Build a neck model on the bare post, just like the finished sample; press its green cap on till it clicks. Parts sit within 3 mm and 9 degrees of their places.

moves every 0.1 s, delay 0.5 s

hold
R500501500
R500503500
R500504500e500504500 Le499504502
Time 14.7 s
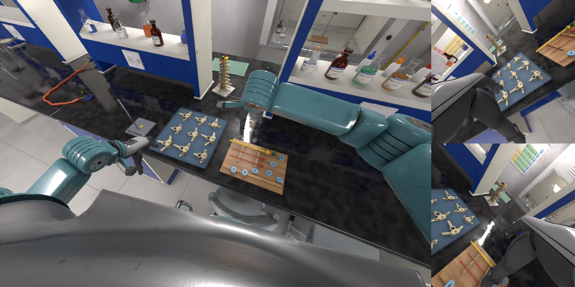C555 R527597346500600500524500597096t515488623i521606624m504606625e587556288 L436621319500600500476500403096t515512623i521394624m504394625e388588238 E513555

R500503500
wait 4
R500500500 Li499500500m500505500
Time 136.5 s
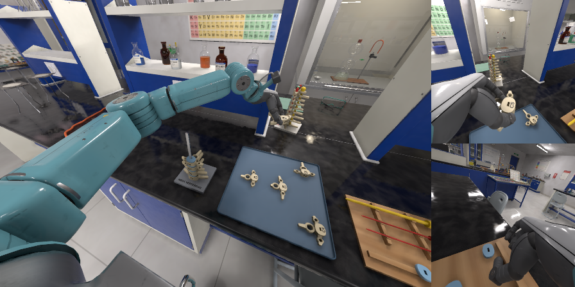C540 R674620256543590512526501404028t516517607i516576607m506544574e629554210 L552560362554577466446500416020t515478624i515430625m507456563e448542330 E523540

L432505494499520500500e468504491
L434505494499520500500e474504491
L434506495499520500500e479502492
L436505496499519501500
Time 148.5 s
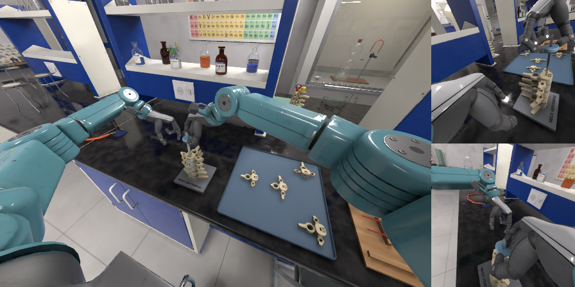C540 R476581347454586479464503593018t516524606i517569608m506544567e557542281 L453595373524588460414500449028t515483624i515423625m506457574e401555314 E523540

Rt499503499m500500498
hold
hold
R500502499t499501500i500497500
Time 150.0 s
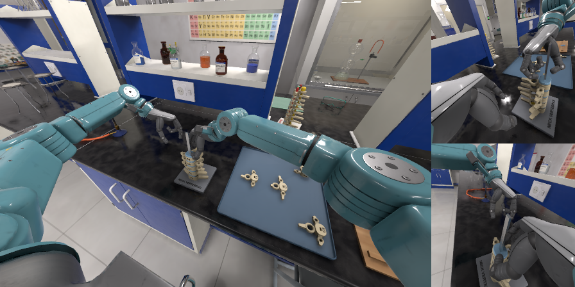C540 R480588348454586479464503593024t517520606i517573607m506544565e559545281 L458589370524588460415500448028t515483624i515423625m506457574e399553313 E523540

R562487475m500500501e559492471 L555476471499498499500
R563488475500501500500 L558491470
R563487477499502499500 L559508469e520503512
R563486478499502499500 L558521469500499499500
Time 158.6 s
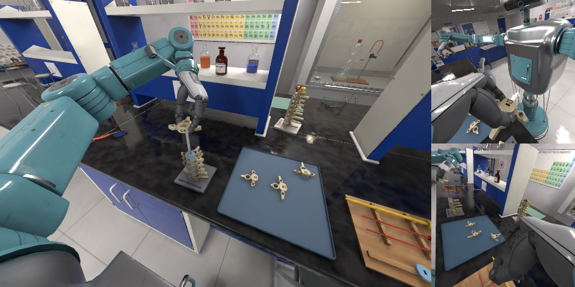C540 R637551292454588491480500598028t516517606i516576607m506544574e629534219 L478552336469587461423501564019t515477625i516430625m506455563e427530327 E523540

hold
hold
B500503496
B498513484
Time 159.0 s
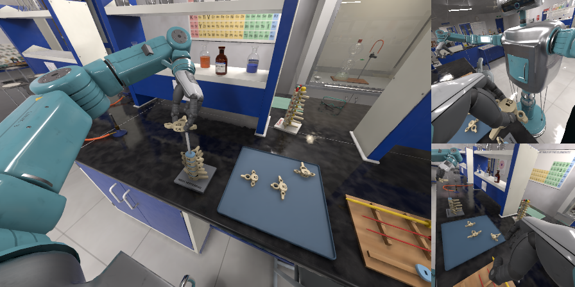C540 R637551292454588491480500598028t516517606i516576607m506544574e629533219 L477552336468587462424500564019t515477625i516430625m506455563e426529326 E523540

B496526467
B495537452
B495546441
B495550436
B495549436
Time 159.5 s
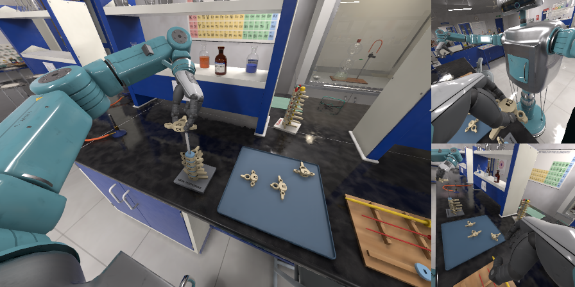C540 R637551292454588491480500598028t516517606i516576607m506544574e628533219 L477552336468587462423500564019t515477625i516430625m506455563e425529326 E523540

B495545442
B496537453
B497525467
B499511484
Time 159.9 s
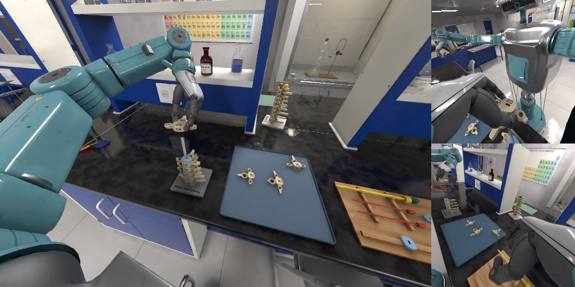C540 R637551292454588491480500598028t516517606i516576607m506544574e629533219 L477552336468587462424500564019t515477625i516430625m506455563e426529327 E523540

hold
hold
hold
hold
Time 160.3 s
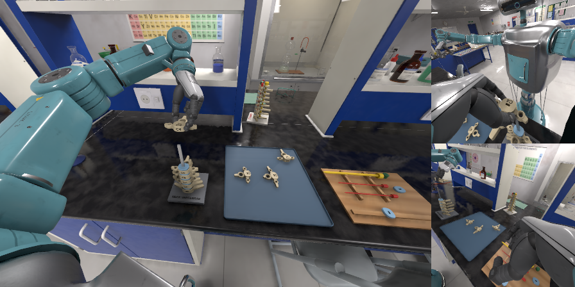C540 R638550292454588491480500598028t516517606i516576607m506544574e630533219 L477552336468587462424500564019t515477625i516430625m506455563e427529326 E523540

hold
hold
R501506501500505500500t500501500i500499500 L501506501
R502513502500511500500 L501513502
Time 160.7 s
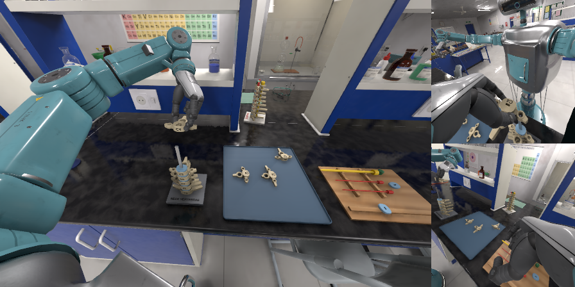C540 R637551292454588491480500598028t516517606i516576607m506544574e628533219 L477552336468587462423500564019t515477625i516430625m506455563e426529326 E523540

R505524503500521500500t500503500i500497500m500500499 L502518504
R507533505500530499500t500501500i500499500m500500501 L502519504
R509542506500536499500t500503500i500498500m500500499 L502516502
R508546506500540499500t500501500m500500501 L500511501
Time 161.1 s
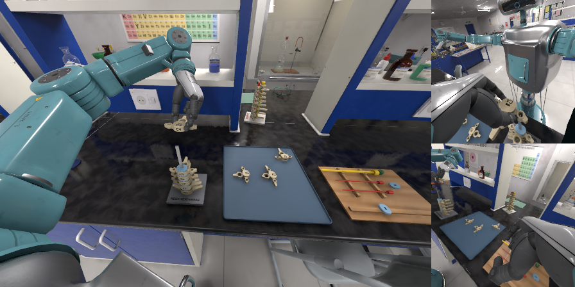C540 R637551292454588492483500599027t516518606i516576607m506544574e629534218 L477553336468587462423500564019t515477625i516430625m506455563e426529326 E523540

R507545506500540499500i500498500m500500499 L500506501
R506543506500539499500t500499500i500500501m500500501 L500502500
R506542506500538500500t501500500
R505541506501537500500i500501500 L500500500
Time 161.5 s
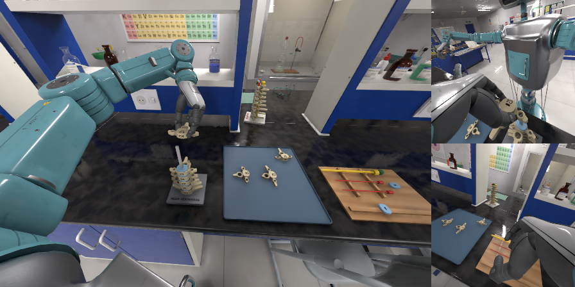C540 R640565295455589510523501597024t516520606i516574607m506544574e630540203 L478561338468587462424500564019t515477625i516430625m506455563e427533327 E523540

R505542507500538499500
R506544508499540499500e502511527
R507544509500540499500e501513538
R506543509500539498500
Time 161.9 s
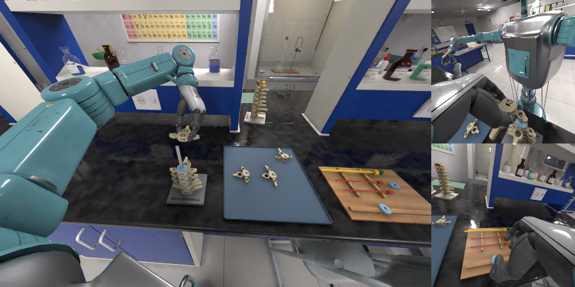C540 R644584298468589531572502569023t516520606i516573608m506544574e629543194 L478562338468587462423500564019t515477625i516430625m506455563e426533327 E523540

R504540508499533498500
R503533505499522499500 L500500500
R502524502499511500500
R501515501500504500500
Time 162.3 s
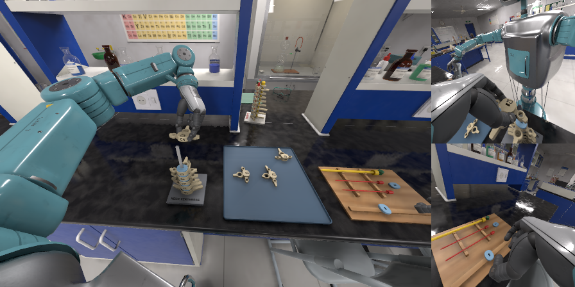C540 R647602302490589544598502520023t517521606i517574608m506544575e630547204 L478562338468587462423500564019t515477625i516430625m506455563e427533327 E523540

R500508500
hold
R500501500
hold
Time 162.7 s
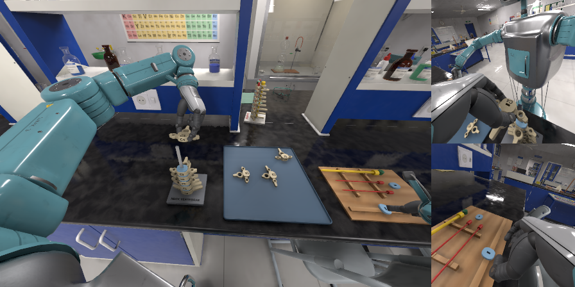C540 R649616304506590544599501486023t517521606i517574608m506544575e628555217 L478562338468587462423500564019t515477625i516430625m506455563e426533327 E523540

hold
hold
hold
hold
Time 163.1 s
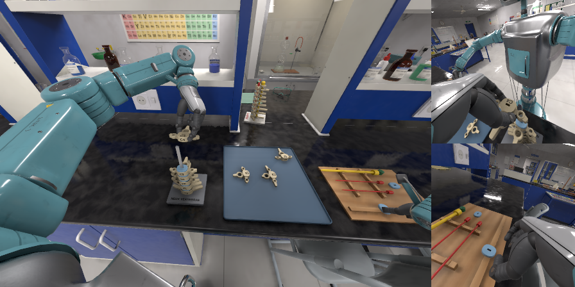C540 R649618304506590544599501485023t517521606i517574608m506544575e628556217 L478562338468587462423500564019t515477625i516430625m506455563e426533327 E523540

hold
L494500492501500499500
R501500499 L489500484503500498500
R500499499 L488500483503500497500
L492500487502500498500
L496502494
L499504499
L500506501
L500507501e500498500
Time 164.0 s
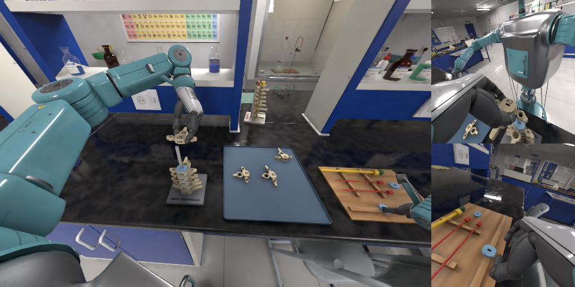C540 R649618304506590544599501485023t517521606i517574608m506544575e628556217 L475563334470588464424500564019t515477625i516430625m506455563e419534325 E523540

Le500498500
L500501500
hold
hold
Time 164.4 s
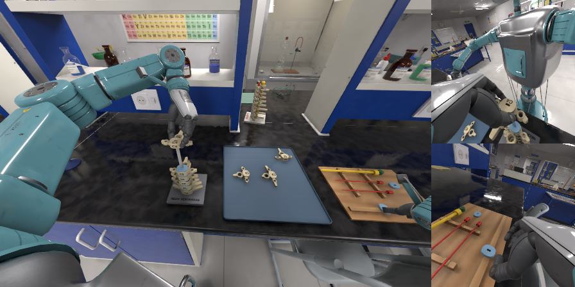C540 R649618304506590544599501485023t517521606i517574608m506544575e628556217 L473564332471589465424500564019t515477625i516430625m506455563e417535324 E523540

R501503504 L500510500
R502508508 L500523500
R502513513500501499500e496504516 L500536501
R503517516 L499543501
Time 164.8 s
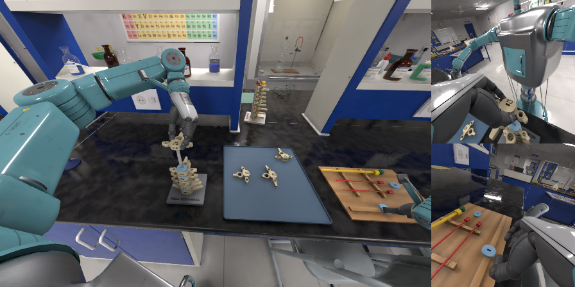C540 R649618304506590544599501485023t517521606i517574608m506544575e628555217 L473565332471589465424500564019t515477625i516430625m506455563e416534324 E523540

R503516514 L499539501
R502514508 L500528500
R501510504500500500500 L500517499
R500507502 L500510499
